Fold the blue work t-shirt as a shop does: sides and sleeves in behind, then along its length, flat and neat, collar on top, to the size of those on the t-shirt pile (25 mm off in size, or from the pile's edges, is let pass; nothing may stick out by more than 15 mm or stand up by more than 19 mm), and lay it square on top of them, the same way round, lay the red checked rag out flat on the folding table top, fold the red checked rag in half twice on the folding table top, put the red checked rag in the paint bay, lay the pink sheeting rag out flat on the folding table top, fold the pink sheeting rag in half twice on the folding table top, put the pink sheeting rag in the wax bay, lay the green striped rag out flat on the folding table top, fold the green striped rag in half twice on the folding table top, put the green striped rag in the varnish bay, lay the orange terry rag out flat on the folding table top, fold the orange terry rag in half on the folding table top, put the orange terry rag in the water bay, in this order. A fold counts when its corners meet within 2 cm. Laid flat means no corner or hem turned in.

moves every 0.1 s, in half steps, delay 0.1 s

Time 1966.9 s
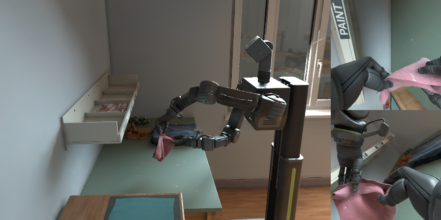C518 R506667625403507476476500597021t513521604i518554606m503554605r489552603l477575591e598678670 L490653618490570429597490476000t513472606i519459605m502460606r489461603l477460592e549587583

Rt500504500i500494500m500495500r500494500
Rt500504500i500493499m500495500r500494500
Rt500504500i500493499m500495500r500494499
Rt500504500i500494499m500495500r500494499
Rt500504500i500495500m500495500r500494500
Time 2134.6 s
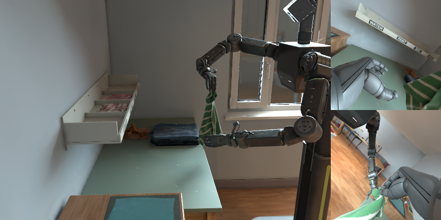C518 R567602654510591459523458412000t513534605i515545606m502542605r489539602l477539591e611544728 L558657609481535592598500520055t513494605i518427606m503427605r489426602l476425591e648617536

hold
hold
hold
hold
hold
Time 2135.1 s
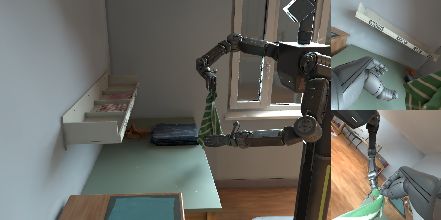C518 R567602654510591459523458412000t513534605i515545606m502542605r489539602l477539591e611544728 L558657609481535592598500520055t513494605i518427606m503427605r489426602l476425591e648617536

hold
hold
hold
hold
hold
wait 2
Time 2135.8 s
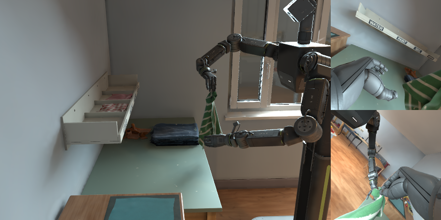C518 R567602654510591459523458412000t513534605i515545606m502542605r489539602l477539591e611544728 L558657609481535592598500520055t513494605i518427606m503427605r489426602l476425591e648617536

hold
hold
hold
hold
hold
hold
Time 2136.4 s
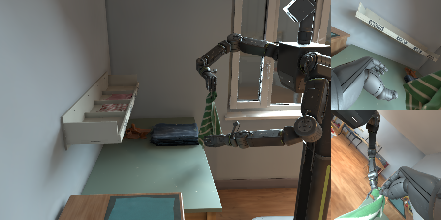C518 R567602654510591459523458412000t513534605i515545606m502542605r489539602l477539591e611544728 L558657609481535592598500520055t513494605i518427606m503427605r489426602l476425591e648617536

hold
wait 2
R507498499500498500500 L503498499500502500500
R511498496500496500500 L505498498500506500500
R516500494502494501500 L509500500500510500500
R519500491502492501500 L515502500500516500500
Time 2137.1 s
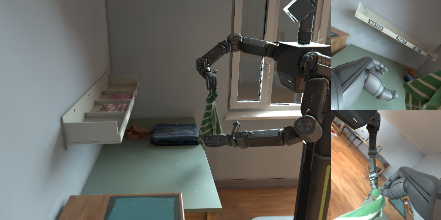C518 R568602653511591460525458413000t513534605i515545606m502542605r489539602l477539591e611544728 L558657609483535592598500518055t513494605i518427606m503427605r489426602l476425591e648617535

R522500490504488502500 L520504500500520500500
R526498488504486502500 L522504501499524502500
R528498487504486502500 L522504501499526502500
R531498486504486502500 L523506502499528502500
R530498488504486502500 L523506502498528499500
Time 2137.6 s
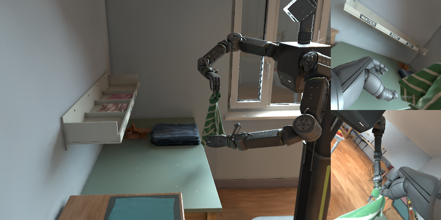C518 R573603651513592463534461414000t514534605i515545606m502542605r489539602l477539591e611543727 L563658610500535594600500500055t513494605i518427606m503427605r489426602l476425591e646615534

R530496488504484502500 L522504504498528499500
R528496487504484502500 L521504503498528499500
R528498487504486502500 L521504503500528500500
R528500487504486502500 L522506504500528500500
R528500487504486502500 L522504504499528502500
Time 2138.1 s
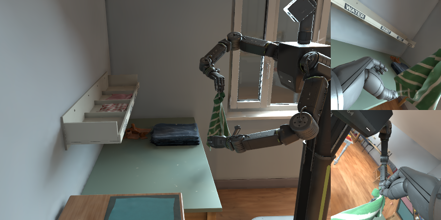C518 R578603648516593467542464417000t514534605i515545606m502542605r489539602l477539591e610541726 L567659610517535592598500482055t513494605i518427606m503427605r489426602l476425591e642612534

R528498487504486502500 L522504504497528501500
R528498487505486503500 L521502503497528501500
R530498488505484503500 L522504504498528499500
R527498489504484502500 L521502503500528500500
R527498489504484502500 L522504504500528500500
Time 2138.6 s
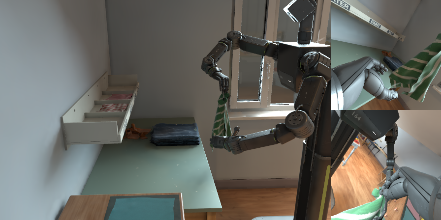C518 R583603646517594472551467421000t514534605i514545606m502541605r489539602l477539591e609539723 L572661611535536586593500463055t513494605i518427606m503427605r489426602l476425591e637611535

R528498487504486502500 L522504504499528502500
R528498487504486502500 L524506505497528501500
R530498488504486502500 L522504506497528501500
R527498489504486502500 L522504506498524499500
R527498490504488502500 L520502505500522500500
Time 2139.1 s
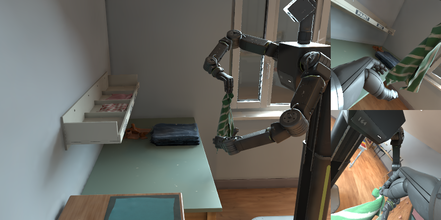C518 R589602643519595477560470426000t514534605i514545606m502541605r489539602l477539591e608538721 L577662612552537577583500444055t513494605i518427606m503427605r489426602l476425591e633610538

R520498494 L516502503500516500500
R515500496502494501500 L512500503499512502500
R510500498
Re497494492 L504498502500504500500
L502498501500502500500
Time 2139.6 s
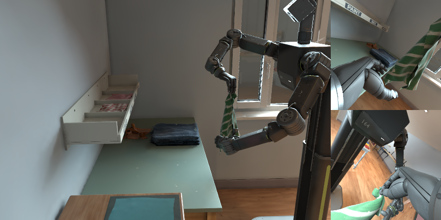C518 R591603642520596478563471428000t514534605i514545606m502541605r489539602l477539591e608537719 L579662612557537573579500439055t513494605i518427606m503427605r489426602l476425591e631610540

hold
hold
hold
hold
hold
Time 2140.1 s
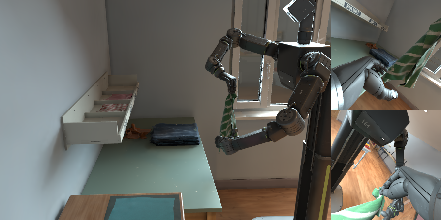C518 R591603642520596478563471428000t514534605i514545606m502541605r489539602l477539591e608536719 L579662612557537573579500438055t513494605i518427606m503427605r489426602l476425591e631610540

hold
hold
hold
hold
hold
